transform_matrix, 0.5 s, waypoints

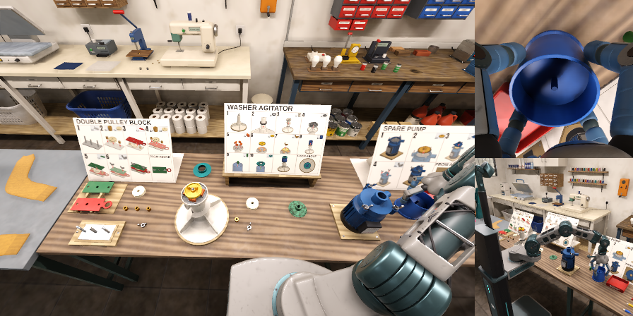R 432 -549 72, 0 0 -100, 100 -1 0, 89, tips 0 -54 157, 56 0 158, 0 55 158, -58 0 158. Base. Head 3 49. Camera 18 167 762, 66 3 -75, 5 -100 0
matrix: 0.007 1.000 0.000 0.432 1.000 -0.007 0.000 -0.549 0.000 0.000 -1.000 0.072; gripper: 0.089; thumb: 0.000 -0.054 0.157; index: 0.056 0.000 0.158; middle: 0.000 0.055 0.158; ring: -0.058 0.000 0.158
base: 0.000 0.000 0.000
head: 0.052 0.848

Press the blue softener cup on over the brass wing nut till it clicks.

matrix: 0.006 1.000 -0.001 0.432 1.000 -0.006 0.001 -0.549 0.001 -0.001 -1.000 0.074; gripper: 0.070; thumb: 0.000 -0.035 0.154; index: 0.027 0.000 0.151; middle: 0.000 0.027 0.151; ring: -0.027 0.000 0.151
head: 0.055 0.848
